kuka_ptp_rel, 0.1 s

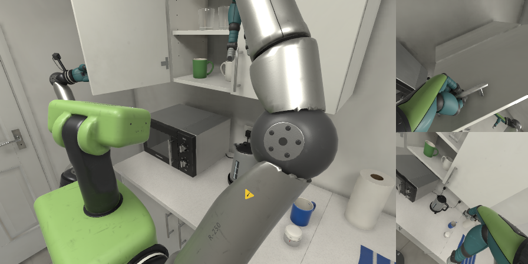R joints 154 18 -80 53 108 -115 34, 375 -108 714, 0 0 -100, 98 21 0, 96, tips 15 -12 123, 21 106 124, 4 106 125, -13 107 122, -28 104 102. L joints 69 69 31 63 116 -102 76, 297 595 632, 7 -95 31, -100 -8 0, 0, tips 14 -48 120, 19 -53 126, 4 -43 123, -13 -46 121, -27 -53 108. Camera -45 -402 758, 62 65 -43, 72 -69 -1

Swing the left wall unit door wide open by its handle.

L: SET_thumb({thumb_x -0.5, thumb_y 1.4, thumb_z -0.4})
L: SET_index({index_x 0.4, index_y -1.5, index_z 0.1})
L: SET_little({little_x -0.9, little_y -1.4, little_z 0.3})
